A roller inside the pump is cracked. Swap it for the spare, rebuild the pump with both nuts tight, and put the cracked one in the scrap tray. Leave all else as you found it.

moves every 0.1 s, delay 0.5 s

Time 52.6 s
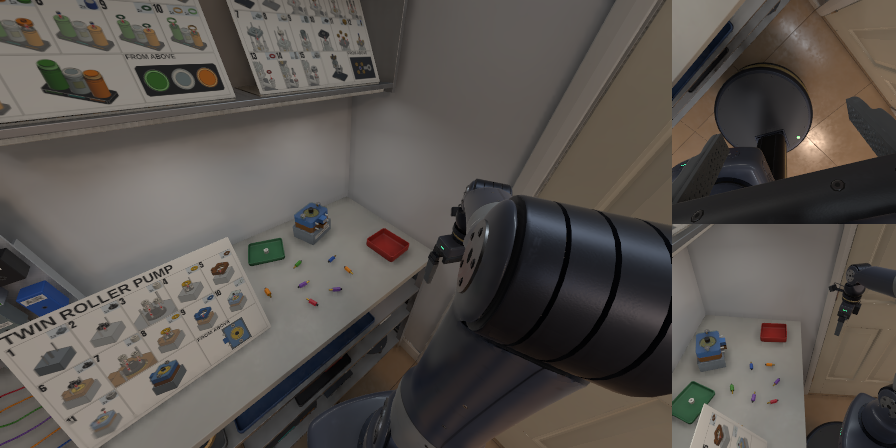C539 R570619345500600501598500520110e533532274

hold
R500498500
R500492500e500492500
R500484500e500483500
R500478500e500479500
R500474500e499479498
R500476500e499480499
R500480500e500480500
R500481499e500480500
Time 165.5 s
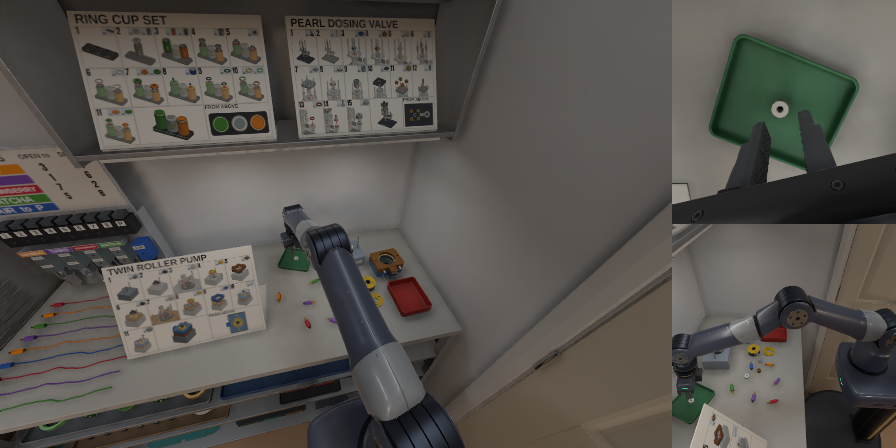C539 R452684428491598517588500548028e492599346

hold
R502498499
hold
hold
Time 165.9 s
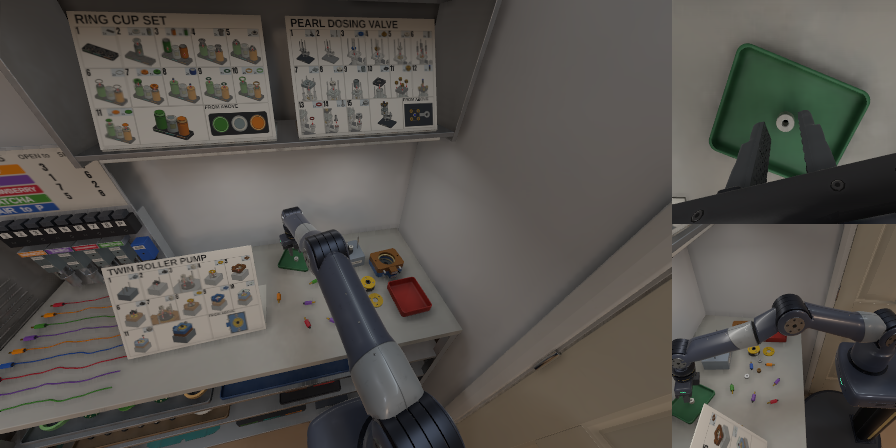C539 R451685429491598517588500548028e492600346

hold
R501508498
R501517496
R501520496
R501517498
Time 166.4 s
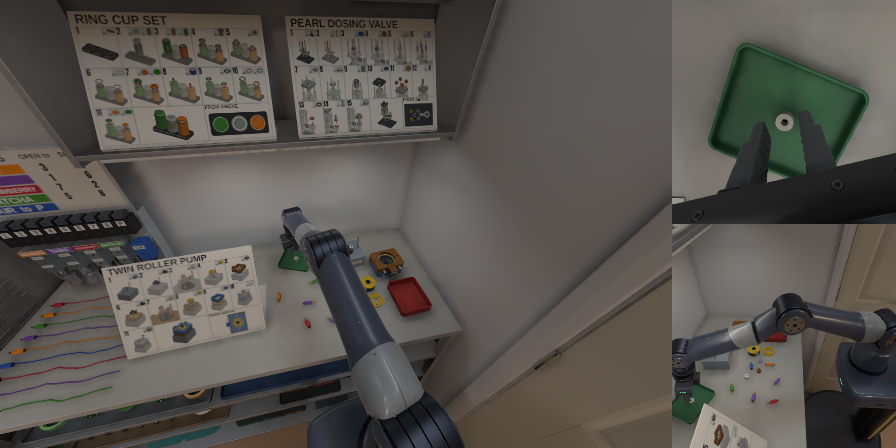C539 R452685429491598517588500548028e492599346

R501510499
hold
hold
R501499499500499500484
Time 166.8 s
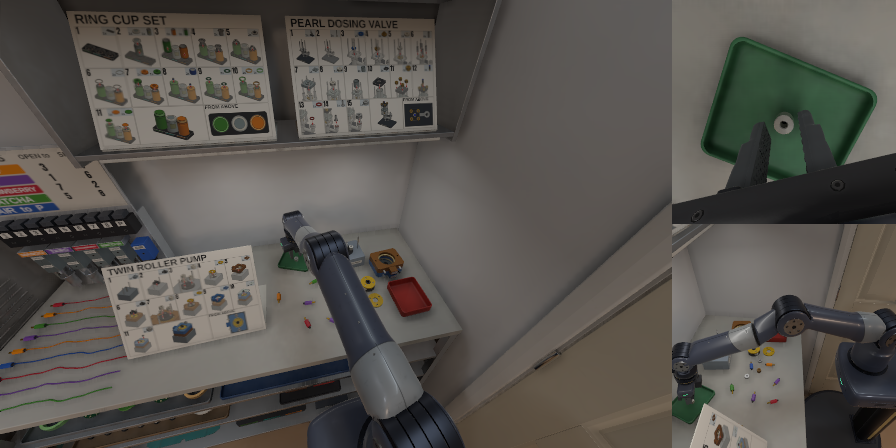C539 R452691428491598517588500548028e492602346

hold
hold
hold
R501496499
R501483499501500501492
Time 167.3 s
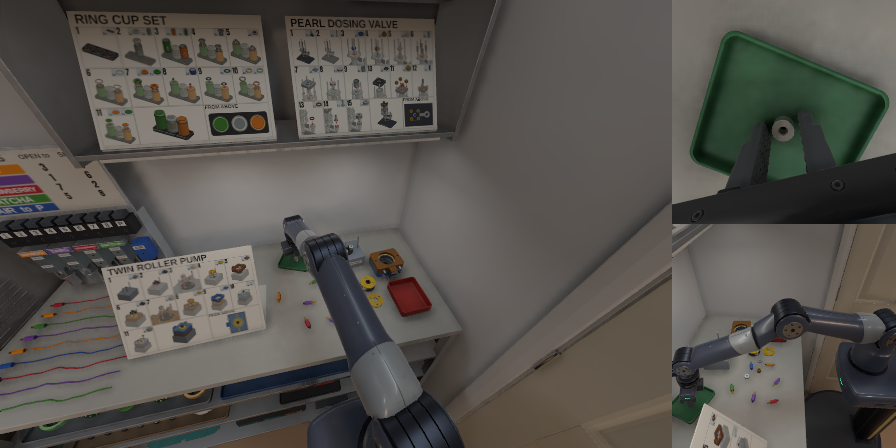C539 R452694428491598517588500548028e491604347

R501467499
R506453500500499500500
R511447500499497500500
R515444500499495500500
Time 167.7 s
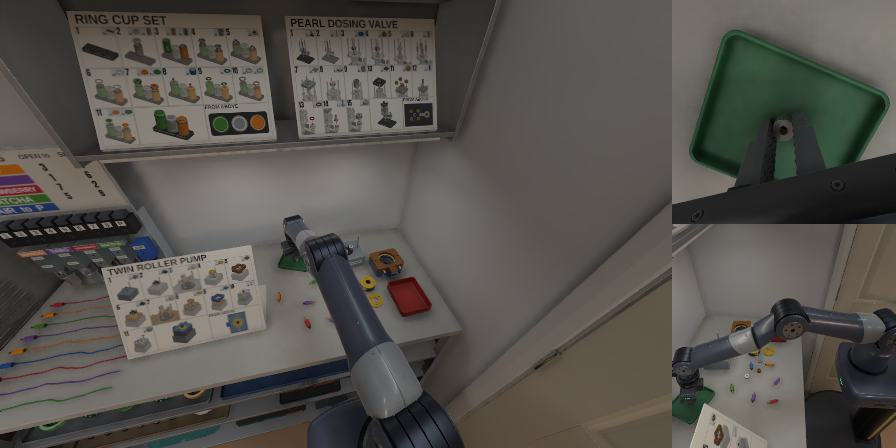C539 R452694428491598517588500548018e491603347

R519446500500493500500
R526450501500493500500
R535456502500493500500
R544467503500492500500
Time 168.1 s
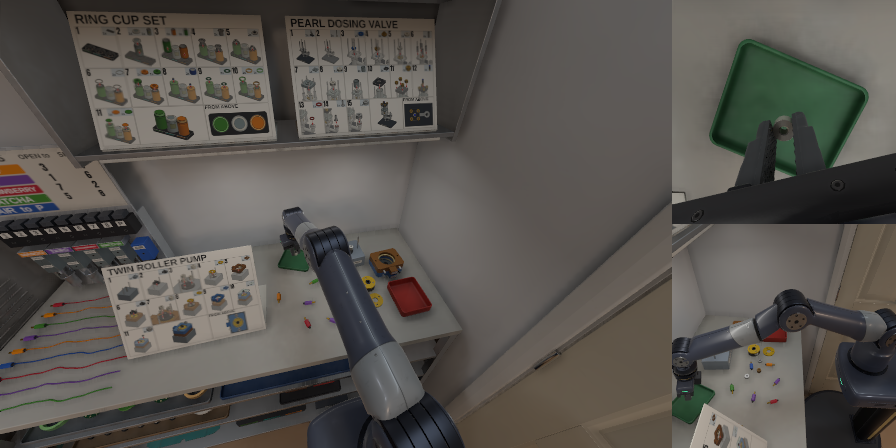C539 R453678428490598518587500549018e494591344

R552480503499492500500
R556492503499493500500
R556501504500493500500
R554511504500493500500
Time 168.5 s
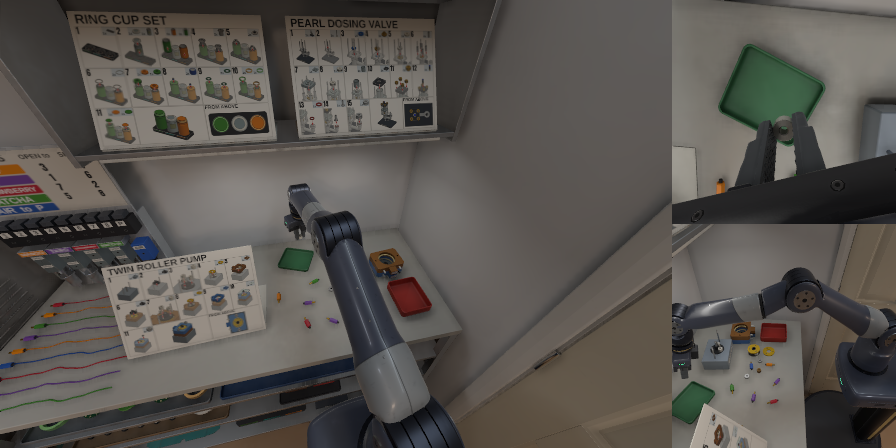C539 R463656429488598517582500558018e502579341

R549521503500494500500
R536535502500495500500
R521544501
R509540500501499499500
